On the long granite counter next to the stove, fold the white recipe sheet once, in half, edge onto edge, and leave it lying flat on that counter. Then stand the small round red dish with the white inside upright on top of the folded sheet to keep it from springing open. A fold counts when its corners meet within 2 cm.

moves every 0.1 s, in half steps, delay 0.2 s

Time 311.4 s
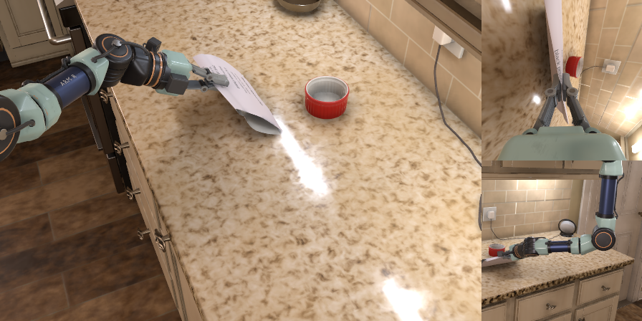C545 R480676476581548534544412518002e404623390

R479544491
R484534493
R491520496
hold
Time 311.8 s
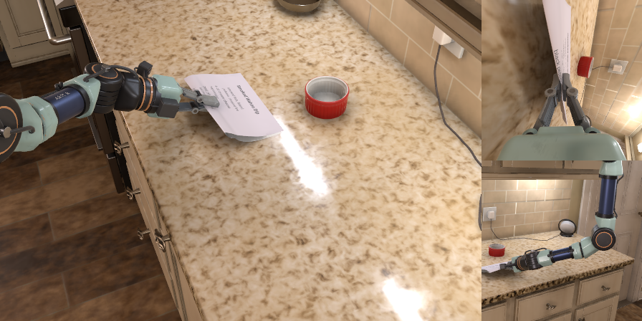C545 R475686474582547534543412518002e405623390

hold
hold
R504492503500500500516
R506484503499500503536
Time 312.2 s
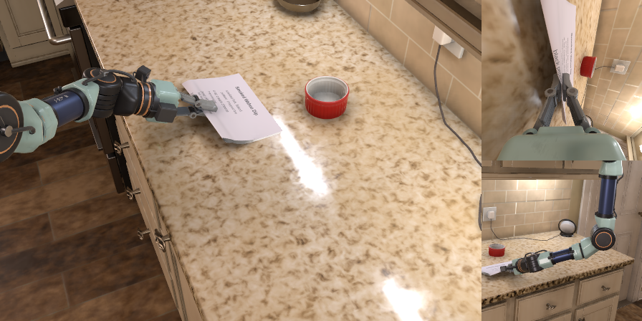C545 R474688473581547534544412518002e405623391

R514480504492502518500
R521482505484502536540
R522488511479500548500
R519494510479500553517
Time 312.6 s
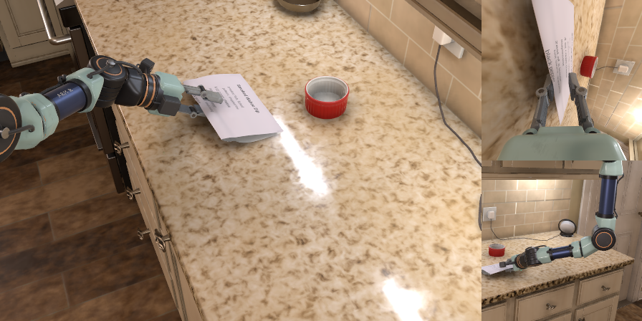C545 R476685474577555531551417521032e404623390

R509502509479498553500
R499508503480498550500
R485510497483500544500
R474508489485500536492
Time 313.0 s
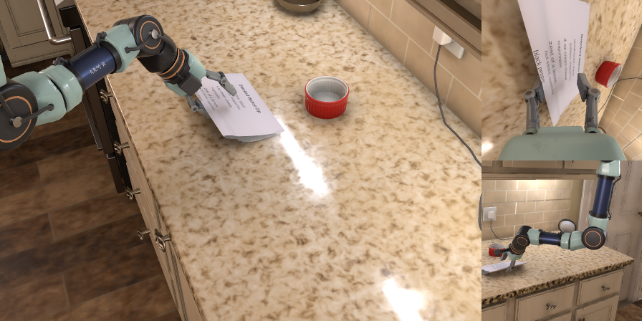C545 R479684475551583521577444532056e408623398

R464502484488500525500
R461492483493500516486
R467470486
R481450490496502505480
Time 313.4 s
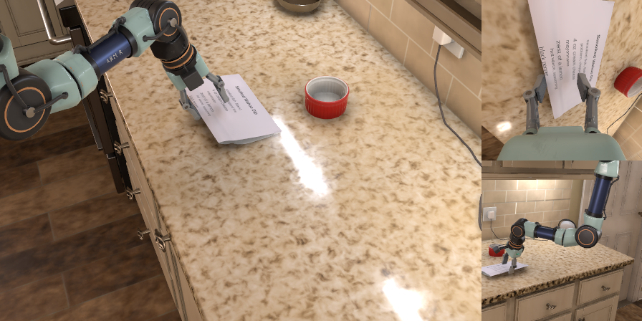C545 R474685473532594514587465536056e411623403

R494436497497502504500
R503436501
R503462501
R503486501
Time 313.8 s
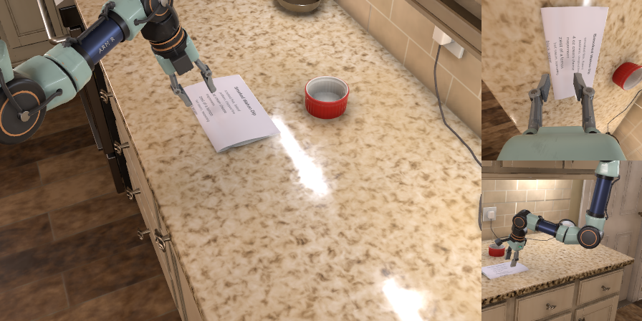C545 R470674472528595513588469536037e410623402

hold
hold
hold
hold
R525498500498498501500
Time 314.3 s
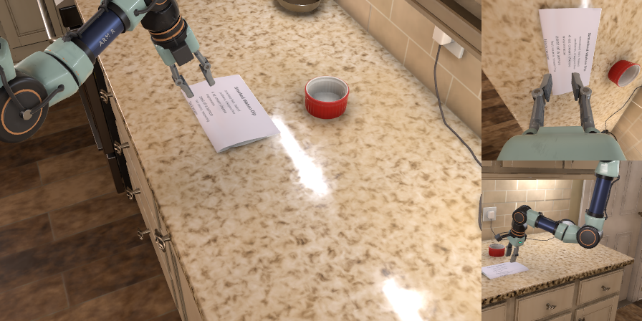C545 R471671472528595512588469536036e410623402

R556496501497494504500
R577494503498492505500
R588496502498492505500
R598498500497492506500
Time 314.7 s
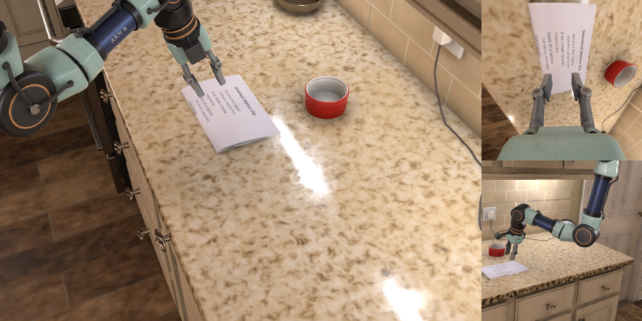C545 R478670472526596512587471539036e413623405

R607498503497490506500
R609500504496490505500
R604504502496490505500
R597506501496492505500
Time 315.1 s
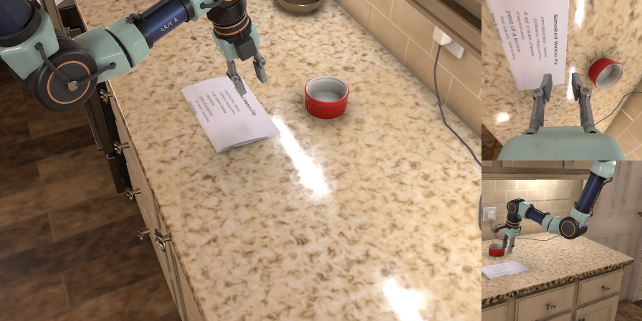C545 R499670473520597512586476545036e427619415

R585506501497492504500
R570508503497494504500
R560508501497494504500
R535504501
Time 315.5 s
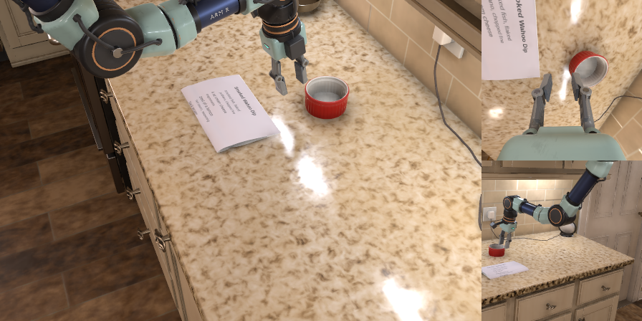C545 R518672473516598510584481551036e444611423

hold
hold
hold
R504520500
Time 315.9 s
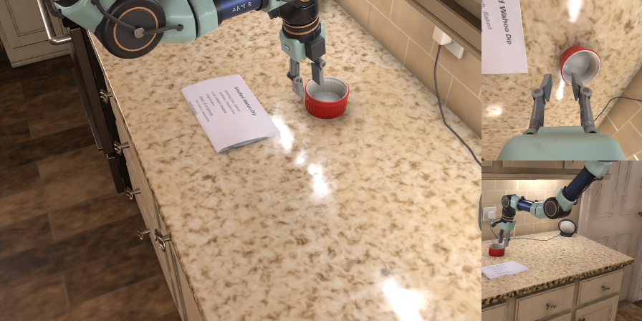C545 R524673473514599509583483553036e452606427

R507540501500502500495
R509546500
R508544502499500498487
R506538503
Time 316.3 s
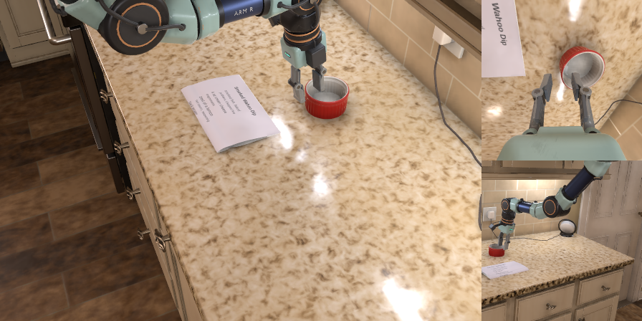C545 R525678473514599509583483553033e454604427

R505528504502500499500
R504516503
hold
hold
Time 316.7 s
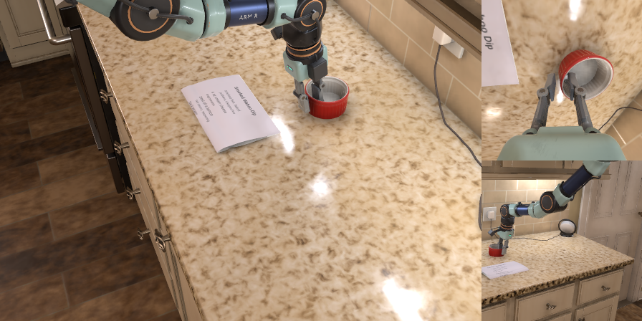C545 R527685474514599509583483553022e458600430

R500500500500500500478
hold
hold
hold
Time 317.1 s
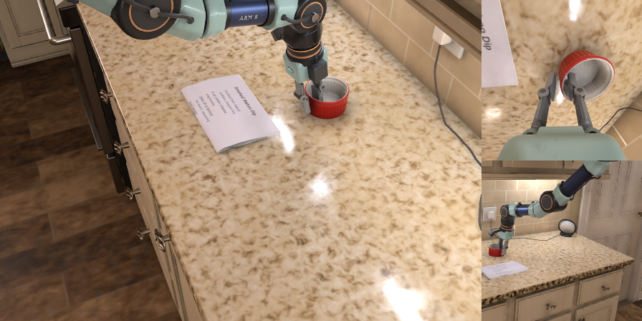C545 R527685474514598510583483553017e458600430

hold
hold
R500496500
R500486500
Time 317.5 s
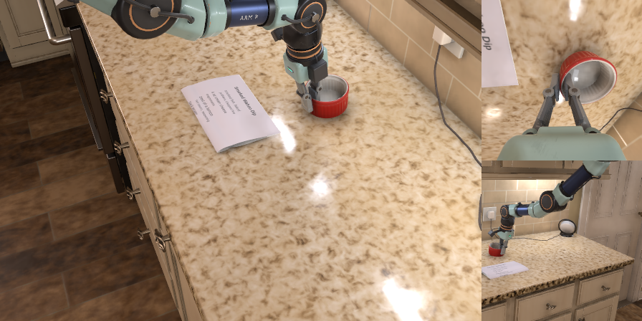C545 R527686474514599509583483553007e458600430

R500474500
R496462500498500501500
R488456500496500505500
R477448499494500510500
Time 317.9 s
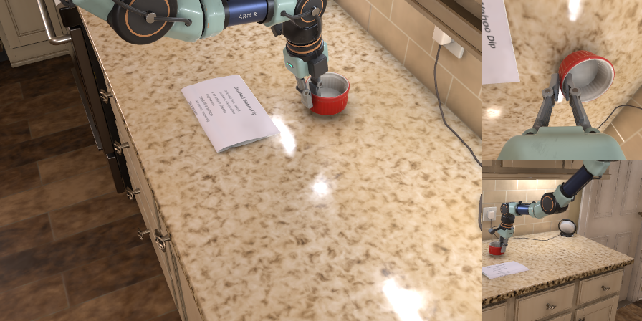C545 R527682474514599509583483553010e457601429

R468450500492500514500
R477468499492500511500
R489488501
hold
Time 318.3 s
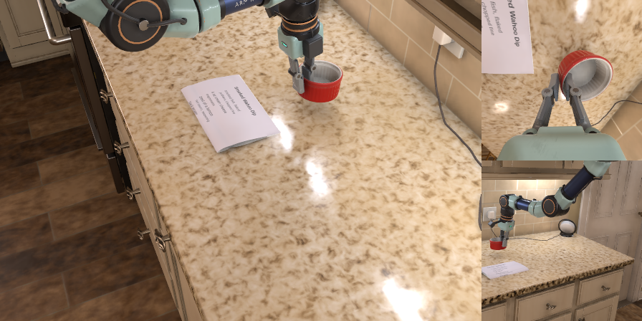C545 R521672473508600505584491553010e454604429

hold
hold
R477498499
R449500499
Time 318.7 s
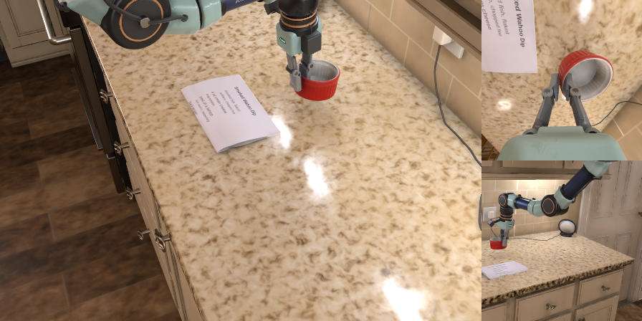C545 R521671473506600504584493553008e454603429

R423502497
R418502497
R409502497
R402504497
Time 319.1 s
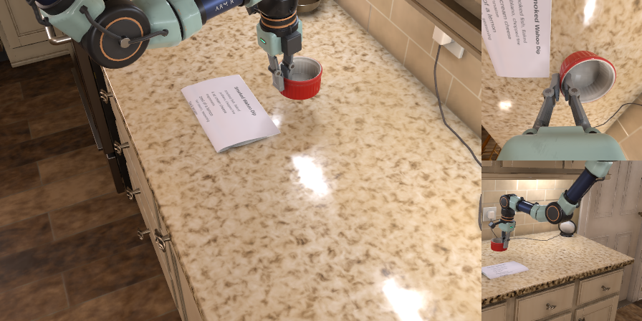C545 R512671473506600504584493553007e446609426

R402504497
R407508497
R418516497
R433524498
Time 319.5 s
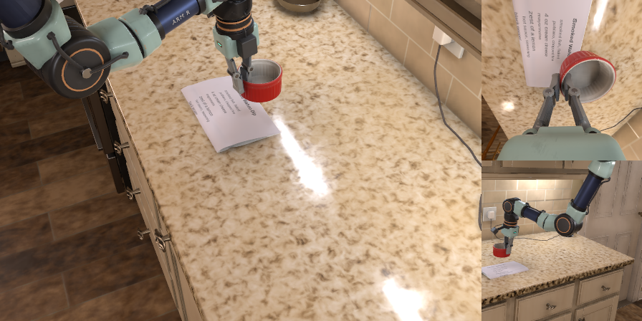C545 R490672472507600504584492553007e431617419

R452532499
R468538500
R486538499
R494536501
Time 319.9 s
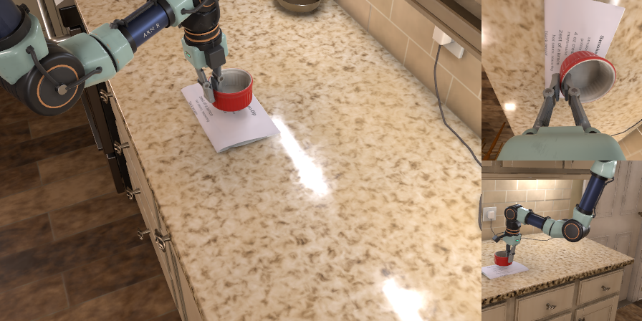C545 R477678472506600503584493553007e422621414

R500528500
R500520500
R500510500
hold
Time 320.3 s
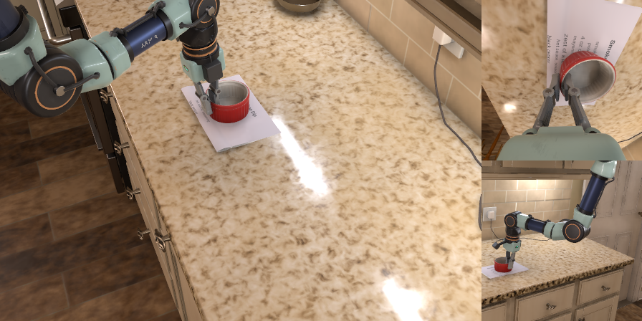C545 R476685472506600503584493553007e421621413

hold
hold
hold
R498506496498500501529
hold
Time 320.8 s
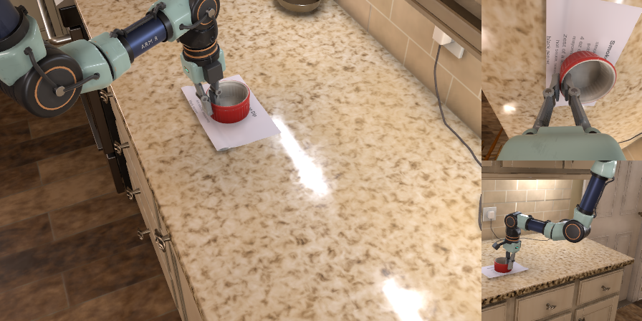C545 R476685472506600504584492553007e421621413

hold
hold
hold
hold
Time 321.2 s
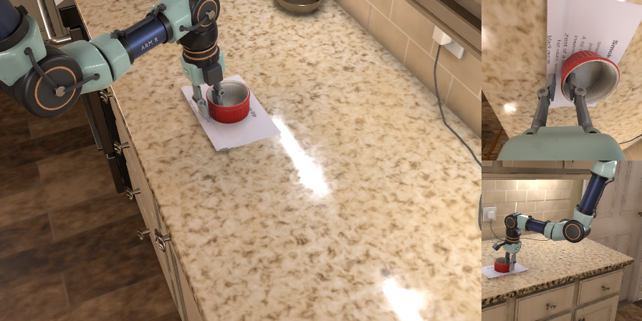C545 R476686472506600504584493553029e421621413

R500488500
R500470500502500499500
R497452499503500496500
R494440497503500494500
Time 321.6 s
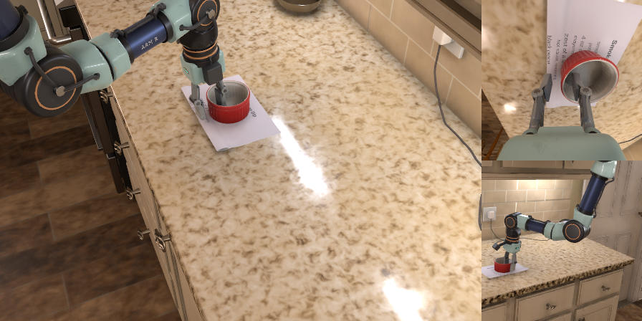C545 R476685472506600503584493553036e421621413

R484436491508500489500
R466436480511500483500
R451446470513500479500
R447460465512500477500
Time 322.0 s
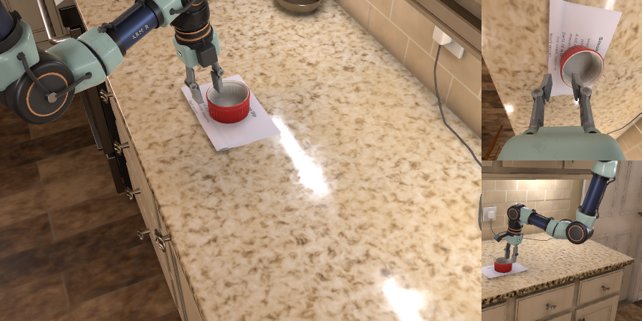C545 R474673471511599507584487553036e417622409

R459476472511500483500
hold
R496496497
hold
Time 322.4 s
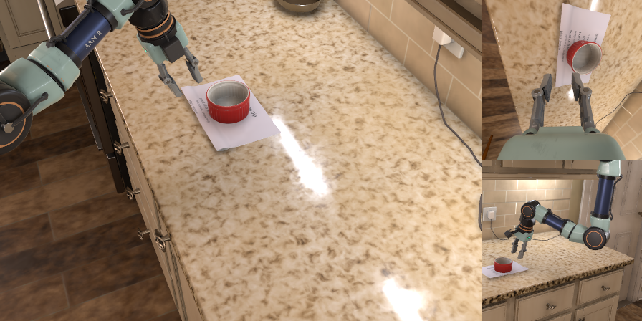C545 R465664465525595516581470551036e405623395

hold
hold
hold
hold
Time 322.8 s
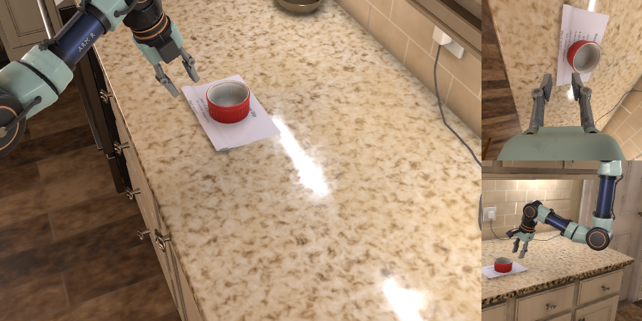C545 R464663464526595517580469551036e405623394

hold
hold
hold
hold
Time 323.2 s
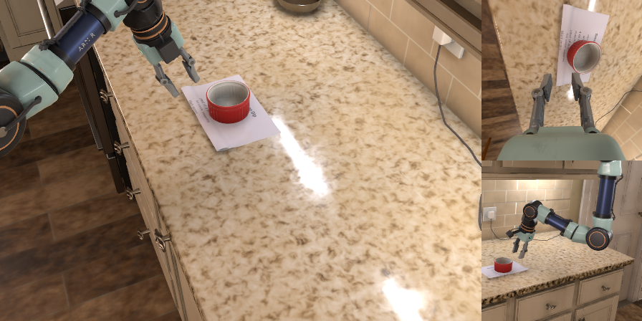C545 R464663464526595517580469551036e405623394

hold
hold
hold
hold
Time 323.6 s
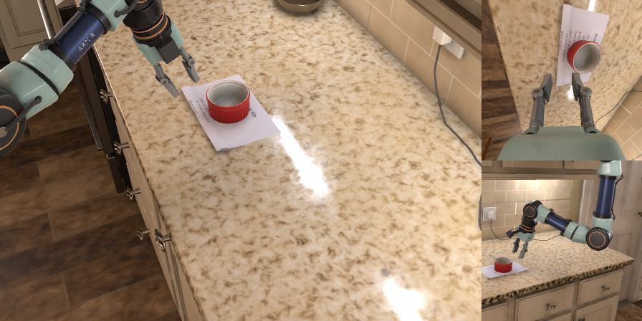C545 R464663464526595517580469551036e405623394

done
